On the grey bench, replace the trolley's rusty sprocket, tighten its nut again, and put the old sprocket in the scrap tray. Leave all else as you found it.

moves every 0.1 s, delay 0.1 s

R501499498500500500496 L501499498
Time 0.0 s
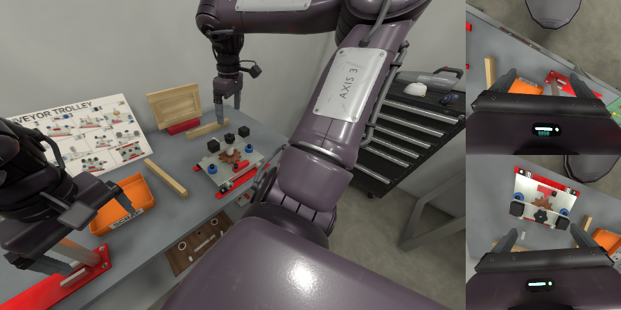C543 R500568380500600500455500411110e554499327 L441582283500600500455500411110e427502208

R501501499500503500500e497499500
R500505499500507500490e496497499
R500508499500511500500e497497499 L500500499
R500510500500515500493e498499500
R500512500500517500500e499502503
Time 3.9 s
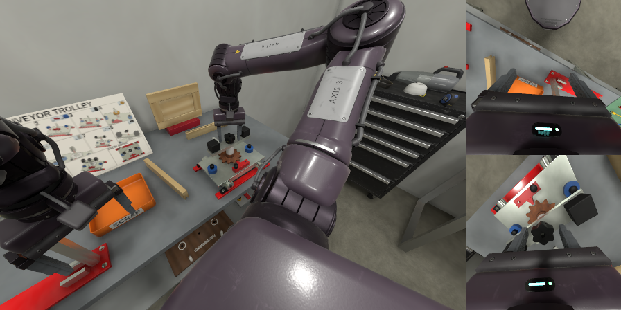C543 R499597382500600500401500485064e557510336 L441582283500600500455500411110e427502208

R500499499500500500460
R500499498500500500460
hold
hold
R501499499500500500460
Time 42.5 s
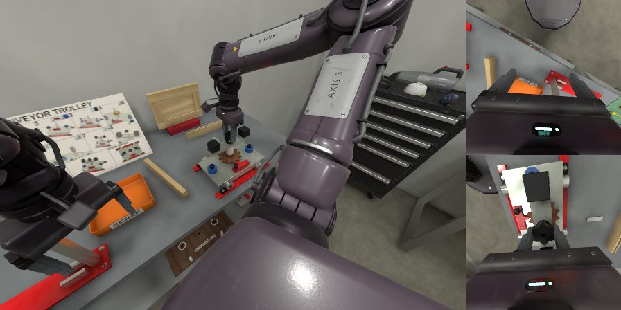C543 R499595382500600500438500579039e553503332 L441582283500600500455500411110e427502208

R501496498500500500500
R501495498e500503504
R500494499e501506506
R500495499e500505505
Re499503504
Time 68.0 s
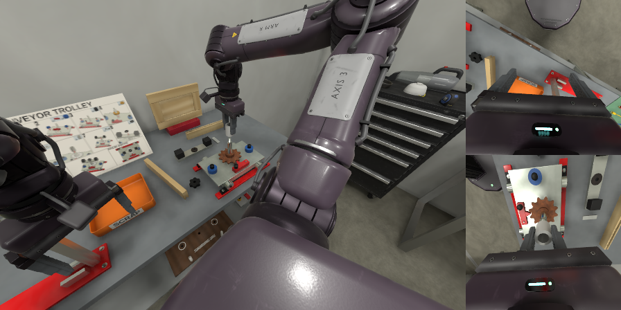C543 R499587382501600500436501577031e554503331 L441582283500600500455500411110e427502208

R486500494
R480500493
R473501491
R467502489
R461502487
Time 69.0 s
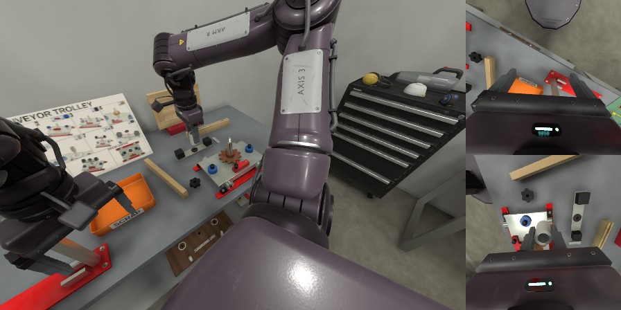C543 R464590371501600500436501577031e533502339 L441582283500600500455500411110e427502209

R467523489e472516514
R475533491e477519515
R483540493e480519513
R488542495
R494543497
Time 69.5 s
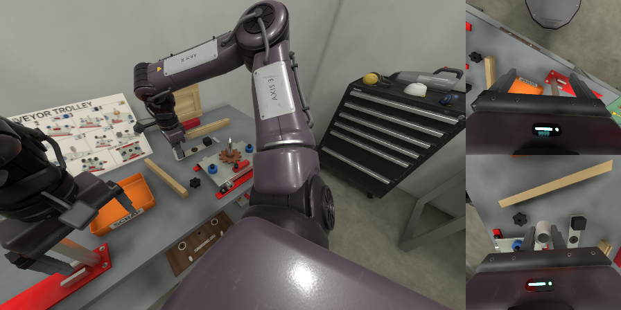C543 R449607366501600499436501577031e518510345 L441582283500600500455500411110e427502209

R498542499
R501536499
R502529500
R502522499
R501515499
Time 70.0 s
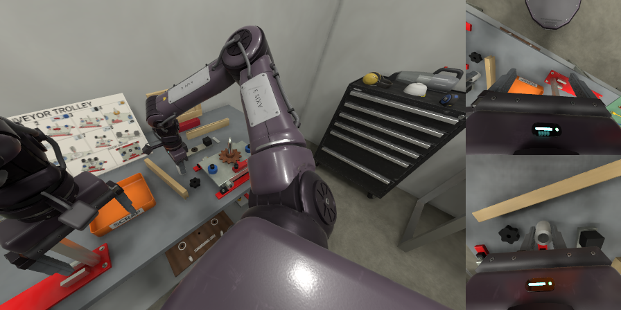C543 R448628366501600499436501577031e512519350 L441582283500600500455500411110e427502208

R500507499
R500502499
hold
R501499499
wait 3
R500499498500500500521
hold
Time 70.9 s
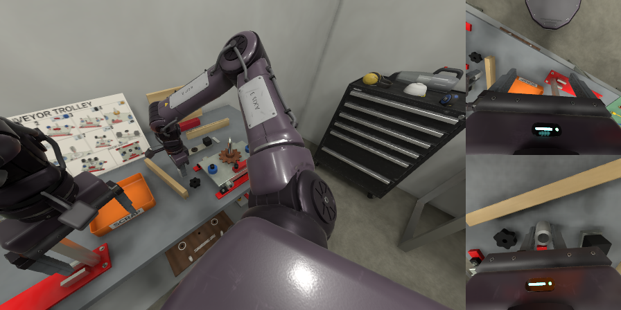C543 R448631367501600500436501577031e511521350 L441582283500600500455500411110e427502209

hold
R501499499
hold
hold
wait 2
R501495499
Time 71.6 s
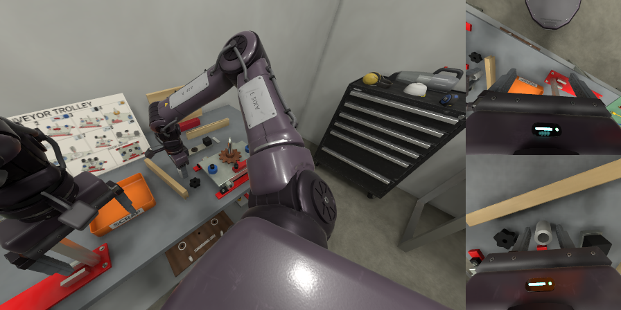C543 R448631366501600499436501577052e511521350 L441582283500600500455500411110e427502209

R501490500
R501484499
R502479499
R502472499e507492497
R501466500
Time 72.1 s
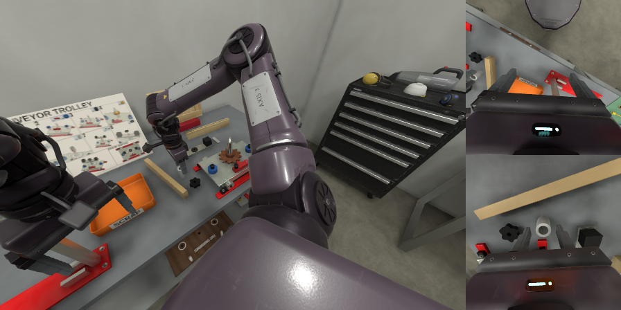C543 R448623367501600500436501577052e513518349 L441582283500600500455500411110e427502209

R502460500500500501500
R505456500499500502503
R513457502497500503500
R520461504496500505505
R524464504495500506500
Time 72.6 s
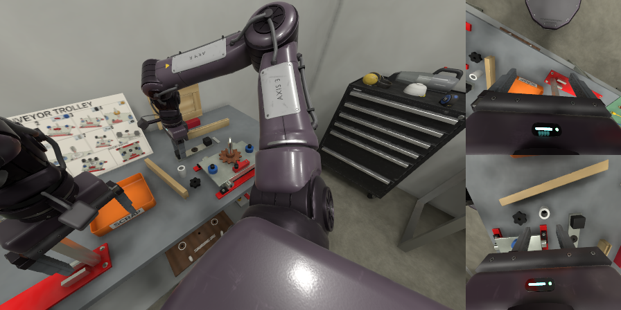C543 R451603368497600497436500577052e523511346 L441582283500600500455500411110e427502209

R526466504495500506505
R531472506494500507500
R537480507493500508500e538501491
R541488509493500508500e537501488
R543494510493500508500e534507491
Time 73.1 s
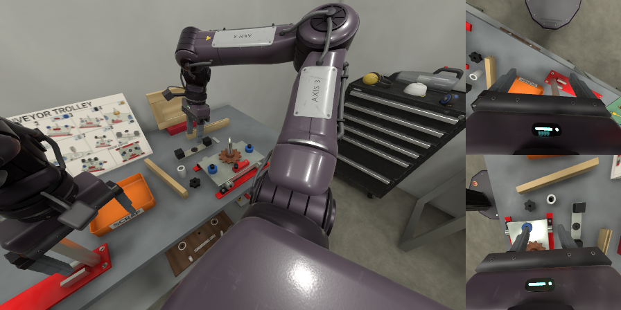C543 R469586372482597485436500577058e545511343 L441582283500600500455500411110e427502208

R542498511492500509500e528505489
R541499511493500509500e523502488
R542500510493500508500
R540504509494500507500
R529520506496500505500
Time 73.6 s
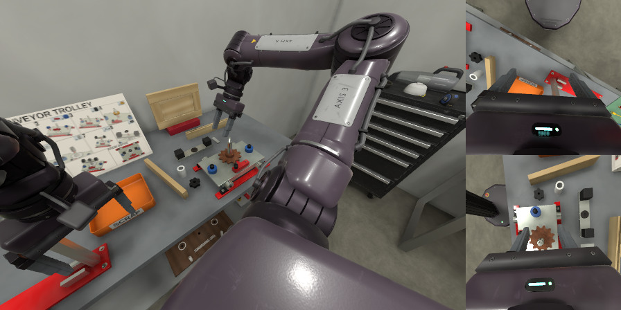C543 R492586379465589471436500577058e562514337 L440582283500600500455500411110e427502208

R517535503497500503500
R507540501
R501539500
R500534498
R501527498
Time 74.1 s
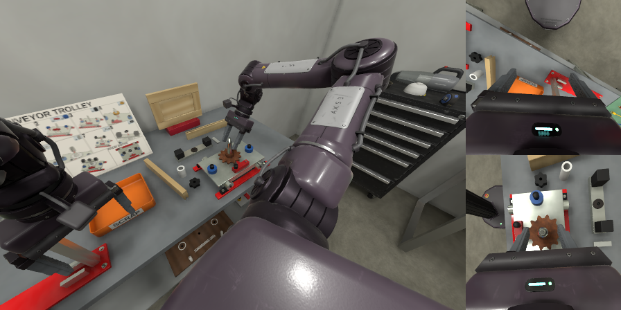C543 R498605381462586467436501577058e567522339 L440582283500600500455500411110e427502208

R501520498
R501515498
R500510498
R500505498
hold
